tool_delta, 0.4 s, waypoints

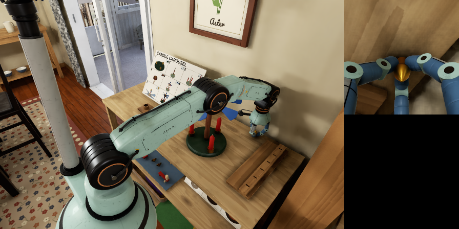R 406 715 741, 3 100 2, 74 -4 67, 9, tips 0 -13 145, 12 6 145, -10 6 145. Base. Camera 735, -1 62 79, 100 2 0

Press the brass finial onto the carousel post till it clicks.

R492463342500500551511t500523485i470483475m530482475
